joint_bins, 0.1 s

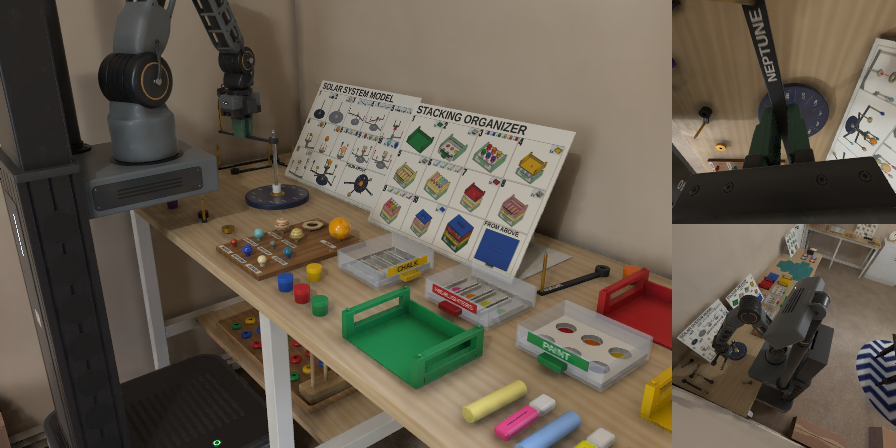R joints -24 21 130 -1 29 -77, 371 139 924, 0 -1 -100, 98 21 0, 12. Torso joints 545. Base. Camera -358 -1300 1285, 54 76 -37, 81 -59 -2

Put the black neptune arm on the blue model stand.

128 129 128 128 126 128 0 128 128 128 128
